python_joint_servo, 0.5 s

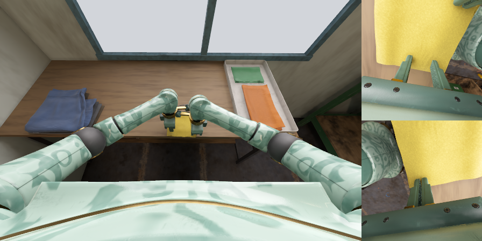R joints 41 17 -65 88 74 -109 4, 405 -67 798, 0 1 -100, 100 0 0, 3. L joints 43 11 -63 77 72 -106 -2, 439 47 796, 1 -2 -100, -100 0 -1, 40. Torso joints 388. Base. Head 0 60. Camera 116 0 1408, 50 0 -87, 0 -100 0
right.servo_j([0.712, 0.294, -1.139, 1.532, 1.297, -1.896, 0.065])
right.gripper.move(0.003)
left.servo_j([0.758, 0.186, -1.104, 1.344, 1.262, -1.853, -0.033])
left.gripper.move(0.040)
torso.move(0.388)
base.move(0.000, 0.000, 0.000)
head.move(0.001, 1.048)

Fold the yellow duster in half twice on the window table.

right.servo_j([0.703, 0.285, -1.142, 1.495, 1.269, -1.857, 0.032])
right.gripper.move(0.007)
left.servo_j([0.759, 0.184, -1.103, 1.337, 1.260, -1.848, -0.037])
